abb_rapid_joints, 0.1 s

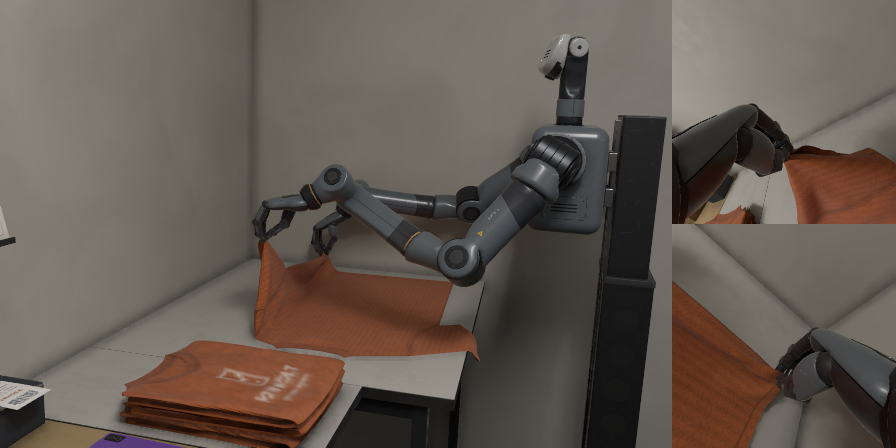R joints 44 17 -15 57 21 -61 11, 753 -227 73, -2 -1 -100, 100 9 -2, 0, tips 17 44 121, 25 58 124, 6 61 125, -13 53 121. L joints 29 22 -11 92 -5 -66 37, 722 287 220, 36 10 -93, -89 -25 -37, 0, tips 16 -49 119, 24 -55 124, 6 -55 124, -13 -51 121. Torso joints 685. Base. Camera 57 1738 550, 31 -93 -18, -95 -32 3
T_ROB_R: MoveAbsJ [44.3,17.2,-15.2,56.9,20.8,-60.9,11.1], vmax, fine, tool0;
T_ROB_R: g_MoveTo 0.0;
T_ROB_R: Set_thumb [17.3,43.6,120.6];
T_ROB_R: Set_index [24.5,58.3,124.4];
T_ROB_R: Set_middle [5.6,60.8,125.1];
T_ROB_R: Set_ring [-13.1,53.4,121.2];
T_ROB_L: MoveAbsJ [29.4,22.2,-11.4,92.0,-4.7,-66.1,37.1], vmax, fine, tool0;
T_ROB_L: g_MoveTo 0.0;
T_ROB_L: Set_thumb [16.1,-49.3,118.9];
T_ROB_L: Set_index [24.2,-54.7,123.8];
T_ROB_L: Set_middle [5.6,-54.8,123.7];
T_ROB_L: Set_ring [-12.9,-50.9,121.1];
Set_torso [685.5];
Set_base [0.0,0.0,0.0];

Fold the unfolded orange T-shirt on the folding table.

T_ROB_R: MoveAbsJ [44.2,17.3,-15.2,57.2,20.8,-61.1,11.1], vmax, fine, tool0;
T_ROB_R: Set_thumb [20.5,64.3,110.4];
T_ROB_R: Set_index [23.5,41.5,117.4];
T_ROB_R: Set_middle [5.6,50.3,120.6];
T_ROB_R: Set_ring [-13.2,53.3,121.3];
T_ROB_L: MoveAbsJ [29.5,22.3,-11.3,92.1,-4.5,-66.4,37.0], vmax, fine, tool0;
T_ROB_L: Set_thumb [20.8,-65.5,110.3];
T_ROB_L: Set_index [23.2,-40.1,117.6];
T_ROB_L: Set_middle [5.6,-48.4,119.7];
T_ROB_L: Set_ring [-13.0,-50.8,121.1];
Set_base [0.2,0.0,0.0];
